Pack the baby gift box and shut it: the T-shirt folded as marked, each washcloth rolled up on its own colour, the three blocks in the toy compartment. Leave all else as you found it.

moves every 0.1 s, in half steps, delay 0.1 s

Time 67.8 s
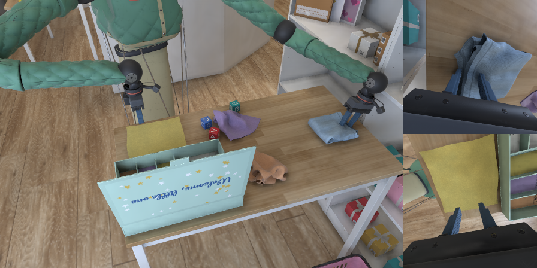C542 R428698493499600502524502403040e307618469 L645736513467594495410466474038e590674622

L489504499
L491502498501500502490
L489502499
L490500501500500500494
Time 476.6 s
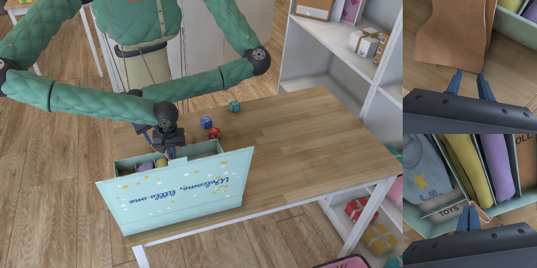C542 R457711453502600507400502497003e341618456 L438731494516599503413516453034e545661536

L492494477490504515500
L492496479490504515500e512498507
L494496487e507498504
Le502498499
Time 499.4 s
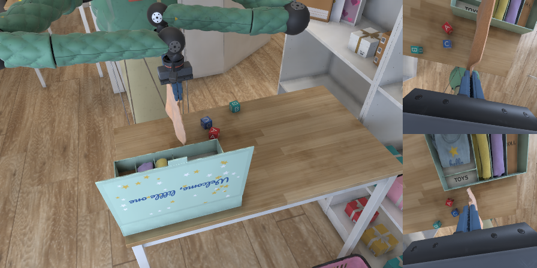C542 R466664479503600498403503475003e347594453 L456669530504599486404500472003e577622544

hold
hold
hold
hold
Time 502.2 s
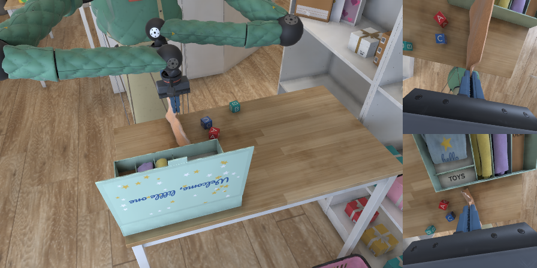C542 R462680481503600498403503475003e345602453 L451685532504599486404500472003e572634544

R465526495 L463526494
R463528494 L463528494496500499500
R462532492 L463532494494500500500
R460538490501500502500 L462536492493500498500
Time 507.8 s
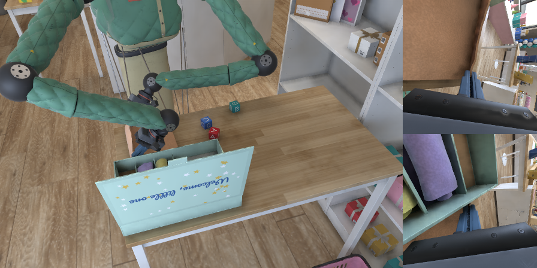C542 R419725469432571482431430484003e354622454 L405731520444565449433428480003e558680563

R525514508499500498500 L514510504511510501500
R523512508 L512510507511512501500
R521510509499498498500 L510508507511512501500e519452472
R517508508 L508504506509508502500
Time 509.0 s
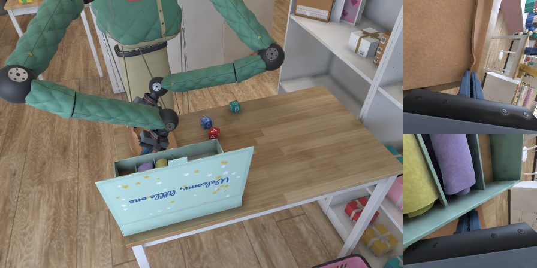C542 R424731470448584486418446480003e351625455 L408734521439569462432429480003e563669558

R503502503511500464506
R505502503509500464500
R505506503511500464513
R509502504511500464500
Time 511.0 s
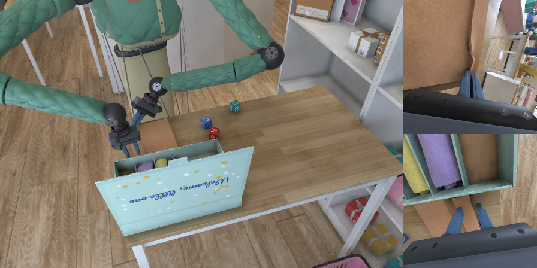C542 R416726470516599504404516476032e298620474 L408734521439569462432429480003e563669558

hold
R503508503501500502500
R504518505499500504500e523510487
R506522507499500504500e527508484
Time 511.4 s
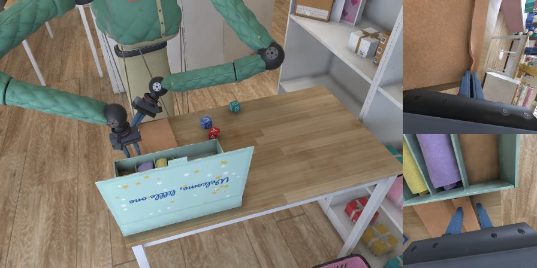C542 R416728470515599505404515476032e298620474 L408734521439569462432429480003e563669558

R506520507499500504500
R502518506
R501516504
R501514502
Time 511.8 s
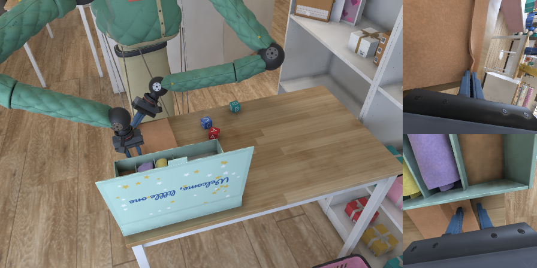C542 R417732471512599504404513476032e302622472 L408734521439569462432429480003e563669558

R501512502 L501498502502502499500
R499506502 L501500502509508495500
R496502501 L500500500516512489500
R493502498 L499502498522514483500e469404403
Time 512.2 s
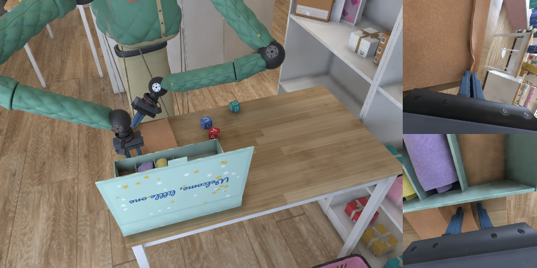C542 R417734471512599504404513476032e302623472 L408734521439572468430432479003e563666555

R491500498 L498502501525514478500
L500504500525512477500
L501504504523510477500e442400410
L503502503519508472500
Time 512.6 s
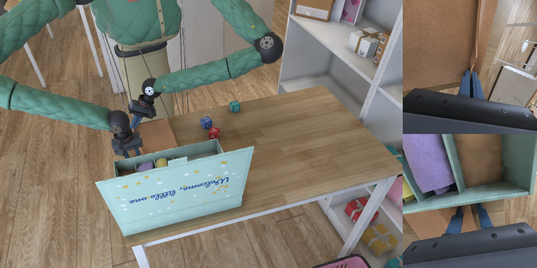C542 R416734470513599504404513476032e301623473 L408736520449585486419447475003e555647536

L502502501513504465500
L501504504513500463500
L502504506511500464509e418452444
L504504507511500464500
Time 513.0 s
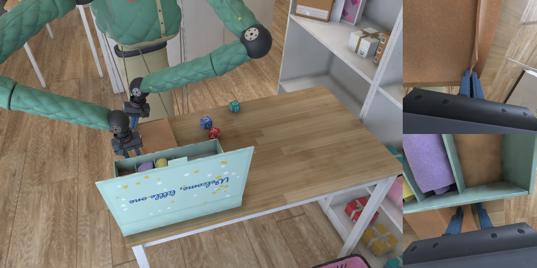C542 R415734470513599504404513476032e301623473 L409737521471596497408471473003e540632520

L508504506510500462518
L512502505509500466500e430466466
L512500505508500471511e441472473
L512500505508500475500e453480480
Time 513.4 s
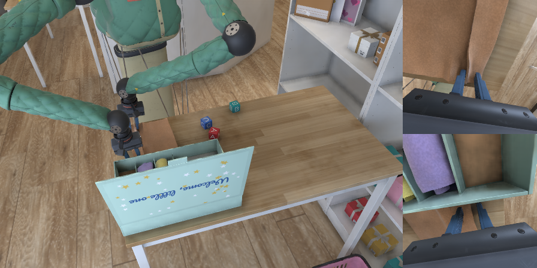C542 R415734470513599504404513476032e301623473 L410737521495600503404497472030e524623511

L512498505505500480500
L509486504503500489500
L505476503
L502474501
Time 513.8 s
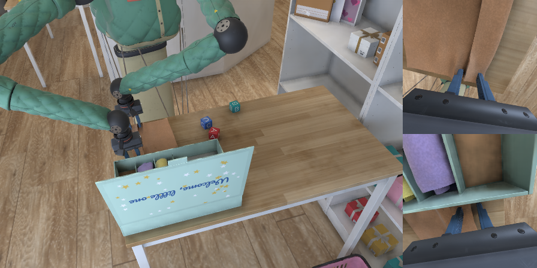C542 R415734470513599504404513476032e301623473 L412735522507600507404509472032e517619508

L501476502
L494480502499500498500
L489486499501500496500
L482488495501500496500
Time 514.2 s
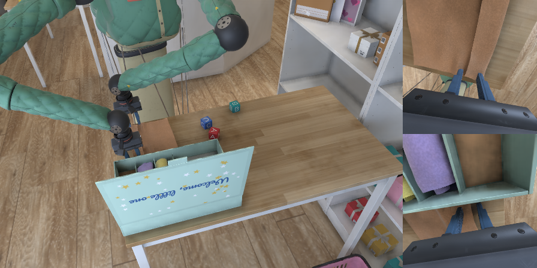C542 R415734470513599504404513476032e301623473 L412731521508599507405510472032e517616508

L476490490501500496500e471496492
L470492483501500496500e462494490
L468492482501500496500
L480494489
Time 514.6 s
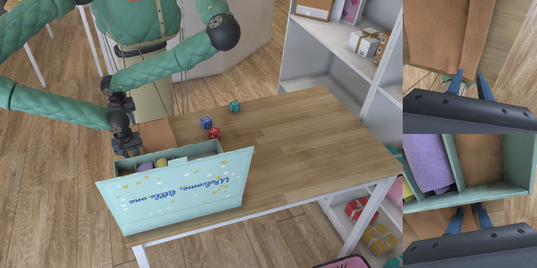C542 R415734470513599504404513476032e301623473 L406729518511599508405513472032e510615506

hold
L501498502
hold
L501500502
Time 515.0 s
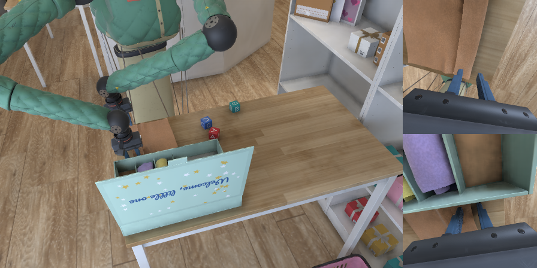C542 R416734470513599504404513476032e302623473 L404729517512599508405514472032e507615505

L503510503501500502500
L505520505499500504500
L507524504497500505500
L505520503
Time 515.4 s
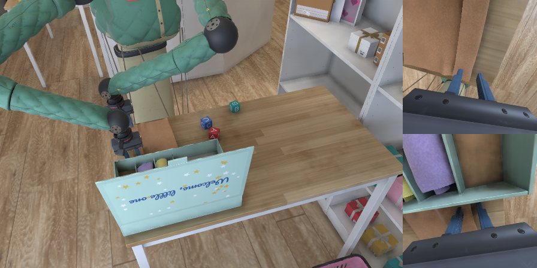C542 R415734470513599504404513476032e302623473 L405732517510599508405512472032e508617506

L503518503499500502500
L501516502
L501514502
R501502504498500501487 L501510504500500500487
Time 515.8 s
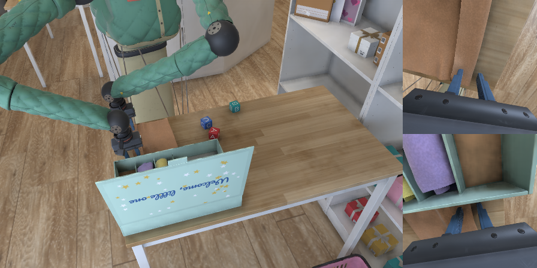C542 R415734470513599504404513476032e301623473 L405737517509599507405511472032e509620506

R506502507 L508506506
R510500507501500502476 L512504507500500500476
R515502508 L514504506
R516502506 L514506506e509502502
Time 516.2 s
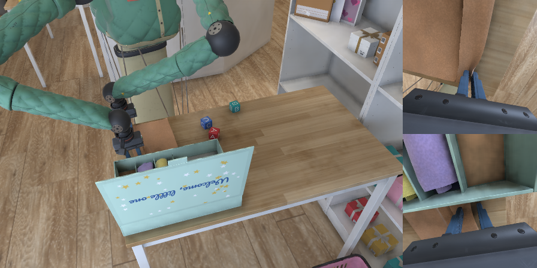C542 R417734471512599504404513476031e302623472 L407737518509599507405511472007e510621507

L512506505
R501502504501500502481
hold
R499506504 L505504503
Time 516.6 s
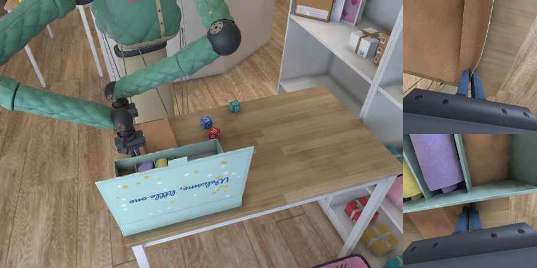C542 R419734471512599504404513476006e304624471 L408737518509599507405511472007e511620507

hold
hold
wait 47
R500494506497500511500 L507490504497500511500
R502482508494500522500 L509476504494500522500
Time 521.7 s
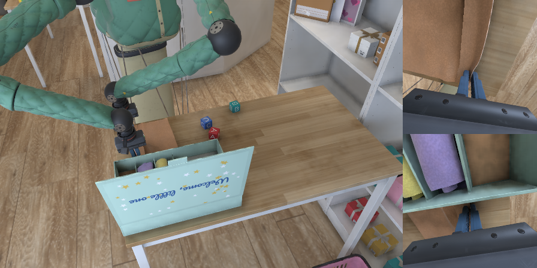C542 R419733471512599504404512476005e304624471 L408737518508599507405510472007e511620507

R508474506492500529500e559488467 L514470504493500527500
R512470505491500527500e566488467 L512470505493500527495
R514472506493500527500e568492468 L512474507491500526500
R513480509494500529500e572500469 L512480507491500527500
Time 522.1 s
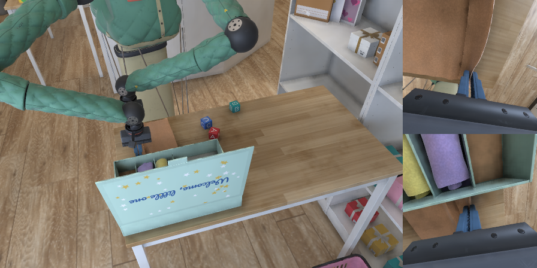C542 R421728472493600498403493476003e314621466 L410731518489599502405490472006e525620511

R515484508492500529500e583500469 L516486506492500529500
R519488507490500532500 L521492507492500531500
R525490508491500534500 L524492510491500534500
R526494509491500536500 L524494510491500534500e591536564
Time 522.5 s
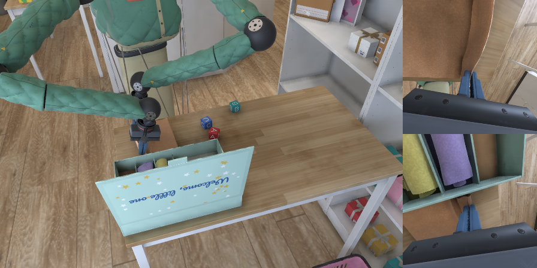C542 R425724473471596493407470477003e330621459 L413729519468595496409468473004e543624519

R523496508491500534500 L522498511490500532500e580538565
R521500509490500532500 L519504507490500532500e575544568
R517508508490500530500 L515510508490500532500e567548570
R515516508490500530500 L513516509492500531500e560552573
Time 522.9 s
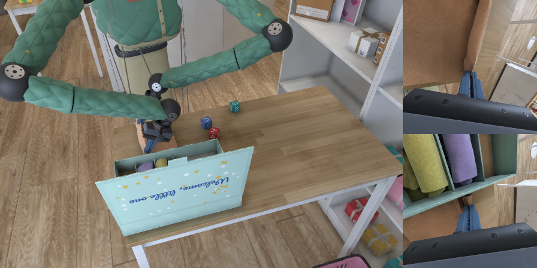C542 R431724475449585487417448480003e350623455 L418729521447584490419446476004e561633534

R514522506492500531500 L515522508492500531500e555554576
R514524506494500529500 L514526506492500529500e545552571
R512516505495500518500 L510516506493500519500e527530544
L503504503
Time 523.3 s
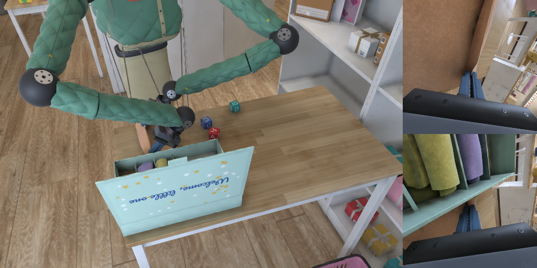C542 R435729476432571482431430484003e370629455 L421734522430570485433428480004e573647552

hold
hold
hold
hold
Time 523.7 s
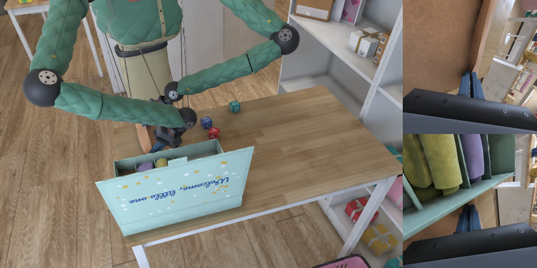C542 R435729476432571482431430484003e371629455 L421734522430570485433428480004e573648552

R498500501
hold
hold
hold
R496500501504498484500
